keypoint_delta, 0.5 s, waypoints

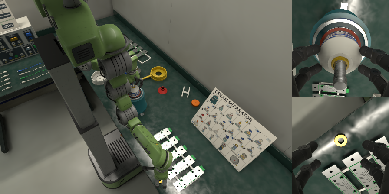R 54 1053 316, 0 100 0, 1 0 100, 74, tips 19 -45 146, 18 45 146, -18 45 146, -18 -45 147. L -105 941 861, 1 100 0, 77 0 64, 62, tips 18 38 140, 18 -40 141, -18 -40 140, -18 40 140. Base. Camera 1919, -2 77 64, 100 2 0

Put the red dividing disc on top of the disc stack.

R501500501499499494498500503t500500500i500501500m500501500r500499500 L499488500504500503497499497t500502501i500500500m500501500r500499500 B500500500
